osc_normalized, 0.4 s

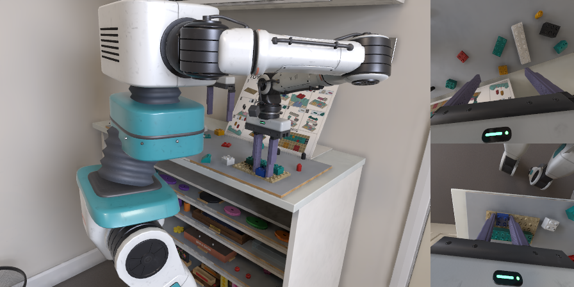R 349 -83 31, 0 0 -100, -23 97 0, 38. L 459 361 98, 0 0 -100, -10 100 0, 128. Base. Camera -243 -771 395, 50 81 -30, 86 -51 5

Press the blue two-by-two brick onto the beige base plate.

[-0.001, 0.001, 0.036, 0.000, 0.000, 0.000, 0.41, 0.000, 0.000, 0.000, 0.000, 0.000, 0.000, -1.00, 0.000, 0.000, 0.000]
